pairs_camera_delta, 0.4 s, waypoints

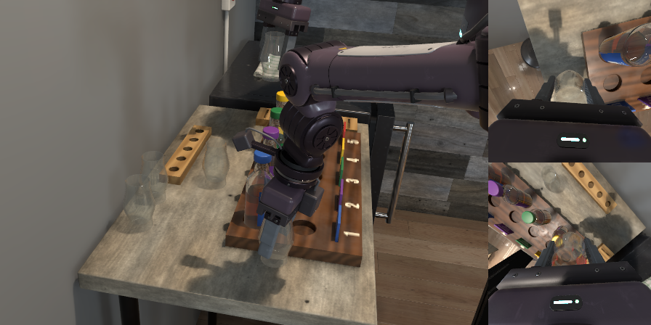R 62 -216 1061, -18 90 39, -58 -42 70, 56. L 48 117 781, -19 81 55, 48 -41 78, 56. Base. Camera 1414, 4 -87 -49

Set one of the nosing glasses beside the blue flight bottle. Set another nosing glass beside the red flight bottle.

R: position x=+113 y=-5 z=+49 rotation rx=-1.2 ry=+18.4 rz=+10.0 grip=-3 | L: position x=+21 y=-35 z=+15 rotation rx=-0.1 ry=+0.0 rz=+0.0 grip=-3 | base forward=+0 left=+0 turn_left=+0.0
